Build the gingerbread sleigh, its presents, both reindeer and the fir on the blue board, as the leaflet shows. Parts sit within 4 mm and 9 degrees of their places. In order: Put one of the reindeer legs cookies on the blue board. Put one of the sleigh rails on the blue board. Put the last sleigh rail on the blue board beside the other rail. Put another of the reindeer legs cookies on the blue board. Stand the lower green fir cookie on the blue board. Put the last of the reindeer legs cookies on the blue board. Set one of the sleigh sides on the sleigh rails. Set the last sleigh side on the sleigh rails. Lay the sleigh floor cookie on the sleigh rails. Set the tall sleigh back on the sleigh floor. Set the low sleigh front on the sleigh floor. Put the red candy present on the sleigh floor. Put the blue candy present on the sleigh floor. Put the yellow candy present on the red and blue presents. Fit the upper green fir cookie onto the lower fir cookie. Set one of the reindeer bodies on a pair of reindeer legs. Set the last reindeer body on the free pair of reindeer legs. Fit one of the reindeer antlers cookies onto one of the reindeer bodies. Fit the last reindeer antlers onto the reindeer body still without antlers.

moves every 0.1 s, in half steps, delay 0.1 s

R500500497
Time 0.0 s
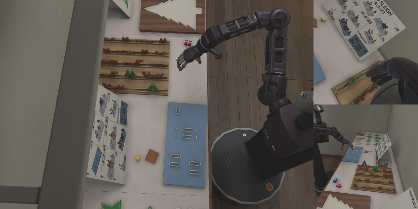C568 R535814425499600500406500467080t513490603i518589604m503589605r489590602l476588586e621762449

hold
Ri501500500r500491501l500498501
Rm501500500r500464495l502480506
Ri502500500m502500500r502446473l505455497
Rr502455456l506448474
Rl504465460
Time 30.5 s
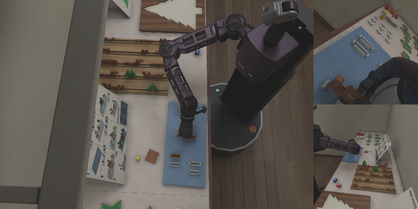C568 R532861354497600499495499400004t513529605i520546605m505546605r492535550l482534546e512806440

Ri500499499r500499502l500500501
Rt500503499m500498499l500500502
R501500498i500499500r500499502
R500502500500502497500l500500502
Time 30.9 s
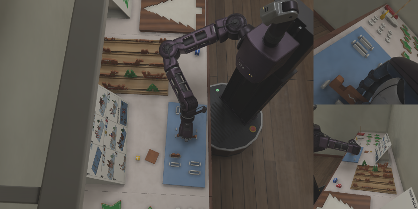C568 R532861354497600499495499400005t513528605i520547605m505546605r492534552l482534547e512807440

R502506501t501505499i499498500l500500501
R502512501t501504499
R502516501
R503516500t500503499
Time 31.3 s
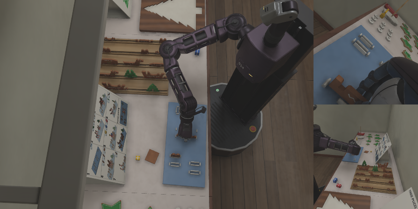C568 R532863354498600499494499400005t513529605i520547606m505546605r492534553l482534548e512807441

R503510500
R501506498t500502500m500499500r500500501
Ri500499500
hold
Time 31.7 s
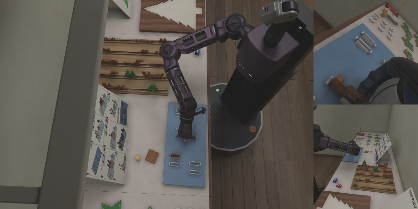C568 R532865354498600499494499400005t513528605i520546606m505546605r492534553l482534548e512809441

Rl501499501
Rt500501500
Rt500499500i500500499m500500499l500500499
Rt500498500i500502500m500502500l500501499
Rt500496500i500505500m500505500
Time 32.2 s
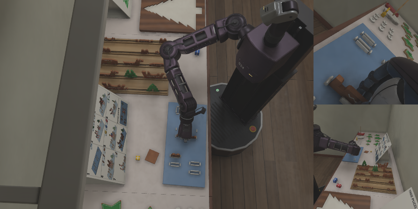C568 R532865354498600499494499400006t513527605i520547605m505546605r492534553l482533548e512809441

R503500500t500493499i500509500m500509500l500500501
Rt500496499i500507500r500500501
Rt500499499
Rt500501500r500500502l500500501
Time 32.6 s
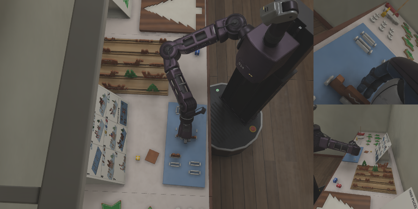C568 R532865354498600499494499400020t513522604i520555605m505554605r492534554l482533549e512809441

R503488500
R503466500
R498454511l500499501
R488460538
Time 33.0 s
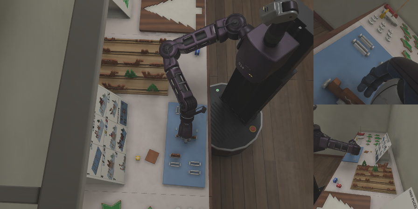C568 R532860355498600499494499400020t513523605i520555606m505555605r492534555l482533549e512807441

R476472567
R466480590
R463484600e492468607
R462486605
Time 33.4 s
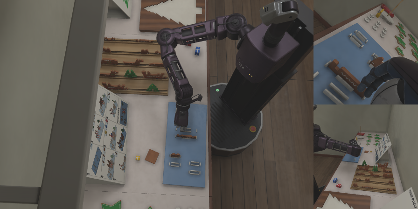C568 R526855369498600499494499400019t513523605i520555606m505555605r492534556l482532550e509803454

R465488604501498498500
R465490604
R465492604
R463492603
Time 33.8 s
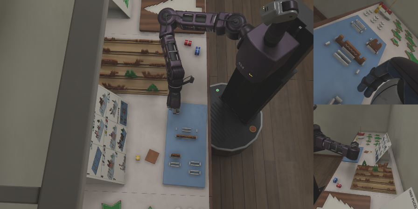C568 R518853391499600499495499400019t513523605i520555606m505555605r492534556l482532550e511796477

R464492602
R464492602
R464494602500498500500
R460496601
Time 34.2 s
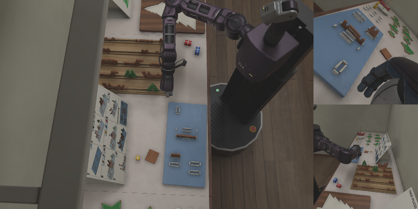C568 R511851412499600499495499400019t513523605i520555606m505555605r492534556l482532550e519790497

R459498599
R459500602
R462502602503498500500
R464502602
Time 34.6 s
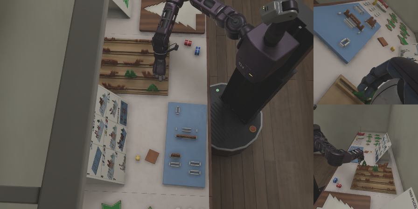C568 R502851434499600498495498400019t513523605i520555606m505555605r492534556l482532550e530785511

R464502599
R463500600
R462502602
R462504605501498498500
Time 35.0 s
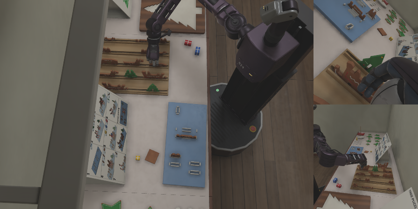C568 R494851455499600499496499400019t513523605i520555606m505555605r492534556l482532550e538781518

R462506607
R462510605
R462514602
R461518599
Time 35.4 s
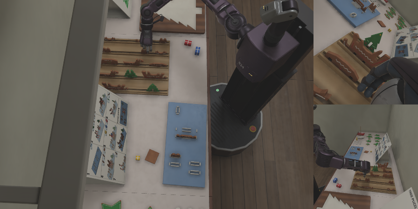C568 R486853477500600499497499400019t513523605i520555606m505555605r492534556l482532550e541780520

R466522587502498501500
R475528566
R487524539
R496512517
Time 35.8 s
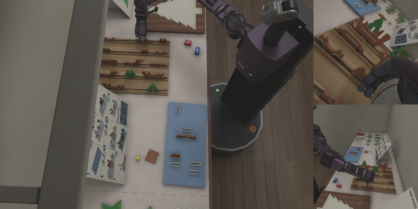C568 R480858494499600499498499400019t513523605i520555606m505555605r492534556l482532550e537783517

R500502503
hold
hold
hold
R503516497
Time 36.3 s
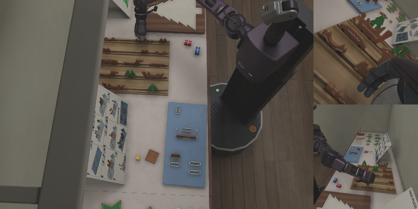C568 R480859495499600499498499400019t513523605i520555606m505555605r492534556l482532550e535784516

R503532497
R503534497
R501528498
R501514498
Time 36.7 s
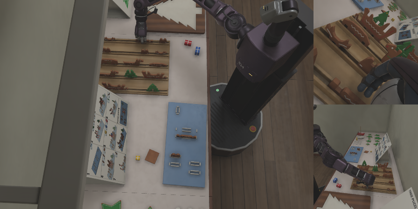C568 R480864495499600499498499400019t513523605i520555606m505555605r492534556l482532550e534785515

R501504498500500500500
hold
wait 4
R501498496
hold
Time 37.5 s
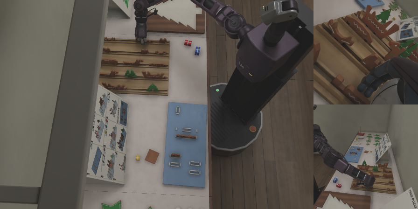C568 R480866495500600499498499400019t513523605i520555606m505555605r492534556l482532550e533786514

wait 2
Rt500506500i500494500m500495500
hold
Ri500494500m500495500
Rt500501500i500498500m500499500
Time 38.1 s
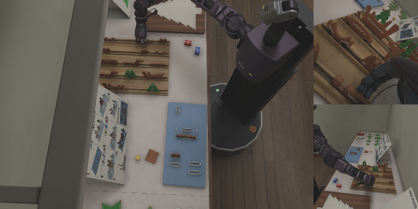C568 R480866495500600499498499400012t513527605i520551606m505552605r492534556l482532550e533786514

Rt500506498i500496499m500497499r500500499l501500499
Rt500503500i500499500m500497500r499500500l501500500
Rt500506498i499496499m500497499r500500499
Rt501511496i498493497m499495498r500500498l500501498
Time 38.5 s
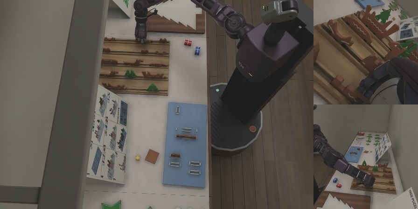C568 R480866495500600499498499400006t513530604i520548606m505549605r492534555l482532550e533786514

Rt502515494i498491497m499494497l500500498
Rt501513495i499492497m500495497r500500497
R501490498t501514495i499491497m500494497l501500498
R501478498r500500498
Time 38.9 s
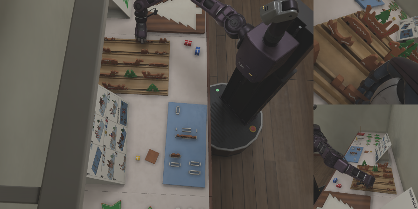C568 R480866495500600499498499400003t513532604i519548605m505548604r492534553l482533548e533786514

R503462497r500500498l501501498
R503450497t501513495i498492497r500500498l500500498
R503454497t502512495i498493497m500495498r500500498l500500498
R501476498t502511496m500496498r500500498l500500498
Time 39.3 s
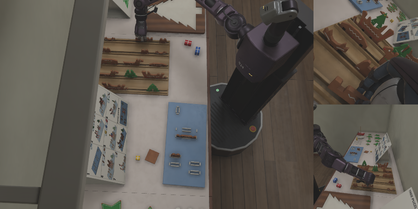C568 R480859495499600499498499400003t512531604i520547605m505548604r492534551l483533546e536784516

R501492498i499494497r500501498
Ri499494498l500501499
Rt502512496i499493498m499495498
R507492482t502514495m499494498r499501499l500501499
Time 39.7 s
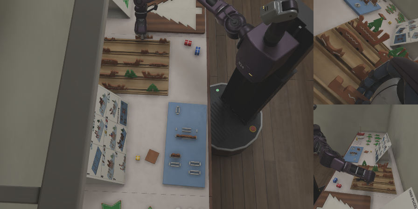C568 R480856495500600499498499400003t513531604i520547605m506548604r492534548l482533544e537783517

R517482456i499492497
R528474429498502499500l500501499
R536470410497502500500t501511496m500495497r500501499
R543472399497502500500t501510497i498494498m500496498
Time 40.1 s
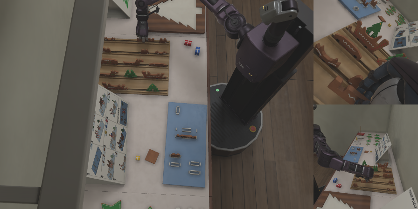C568 R483853487500600499497499400003t513531604i520547605m505548605r491535548l482535543e539781519

R547480395t501509497i498495498
R548484390498504499500
R544486392t502509497
R543488389t502508497
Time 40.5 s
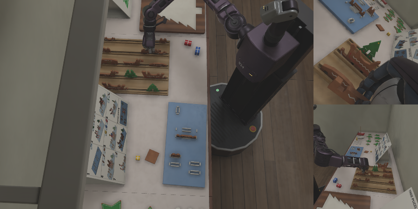C568 R492849466500600498495498400004t512531604i520547605m505548605r492536547l482535543e542779521

R543492389497502500500
R545494391t501509497
R545496391497502500500t501511497i499494498
R545498391497504500500t502512496m499495498
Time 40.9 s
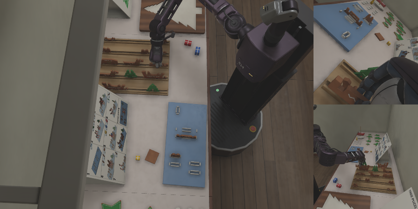C568 R500847444499600498494498400004t513531604i519547605m505548604r492536547l482535543e537781517

R544502392i499493498
R544502392498502499500t502511496
R541506392498502499500t501509497i499494498m500496498e443532434
R541508392498504499500t501508498i499495498m500497499e444534424
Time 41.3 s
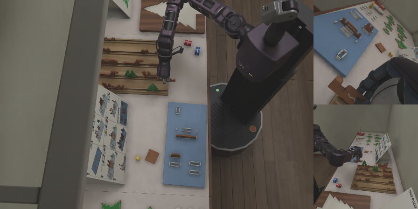C568 R509847422500600497492497400003t513531604i520547606m505548605r492536547l482535543e527788508

R544510392t501507498
R546514392497502500500t501506498i499496498m500498499
R545514393497504500500t501505498i499497499r500500501l500500501
R544516395t501504499m500499499r500500502
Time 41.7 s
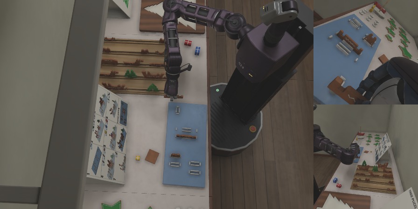C568 R518849399500600496491496401004t513531604i520547605m505548605r492536547l482535543e516796490

R544518395t501506498m500498499l500499502
R544520392499502502500t501509497i499495498m500497498
R545524393r500500499l501500500e497542388
R540530408497502500500t501509497m500496498l500501499e505536406
